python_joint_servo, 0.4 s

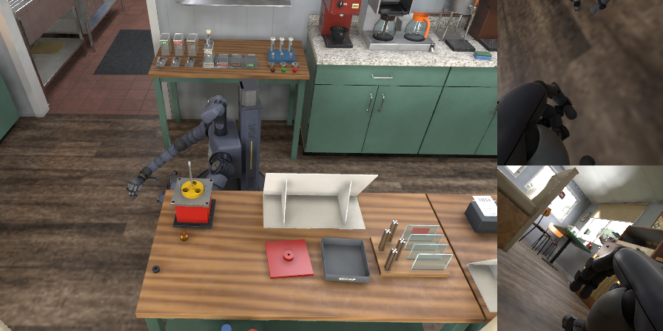R joints 44 22 -68 38 -4 54 47, 639 -79 206, 41 69 -60, 23 56 79, 26, tips 15 26 124, 24 68 125, 7 67 125, -10 40 66, -21 40 59. L joints 47 36 -78 123 30 -87 75, 401 64 254, -20 -3 -98, -97 13 19, 30, tips 16 -16 108, 16 -78 109, 6 -44 74, -10 -41 66, -21 -39 60. Torso joints 128. Base. Camera 198 1784 2000, -13 -75 -65, -99 16 1
right.servo_j([0.769, 0.389, -1.178, 0.670, -0.072, 0.938, 0.817])
right.gripper.move(0.026)
right.move_thumb(0.015, 0.026, 0.124)
right.move_index(0.024, 0.068, 0.125)
right.move_middle(0.007, 0.067, 0.125)
right.move_ring(-0.010, 0.040, 0.066)
right.move_little(-0.021, 0.040, 0.059)
left.servo_j([0.826, 0.621, -1.355, 2.149, 0.519, -1.512, 1.306])
left.gripper.move(0.030)
left.move_thumb(0.016, -0.016, 0.108)
left.move_index(0.016, -0.078, 0.109)
left.move_middle(0.006, -0.044, 0.074)
left.move_ring(-0.010, -0.041, 0.066)
left.move_little(-0.021, -0.039, 0.060)
torso.move(0.128)
base.move(0.000, 0.000, 0.000)

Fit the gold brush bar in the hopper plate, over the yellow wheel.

right.servo_j([0.769, 0.390, -1.178, 0.672, -0.072, 0.936, 0.817])
right.gripper.move(0.027)
right.move_thumb(0.016, 0.026, 0.124)
right.move_ring(-0.010, 0.041, 0.065)
left.servo_j([0.694, 0.891, -1.401, 2.263, 0.357, -1.329, 1.289])
left.gripper.move(0.023)
left.move_thumb(0.017, -0.022, 0.106)
left.move_index(0.017, -0.071, 0.107)
left.move_middle(0.006, -0.044, 0.073)
left.move_ring(-0.010, -0.041, 0.065)
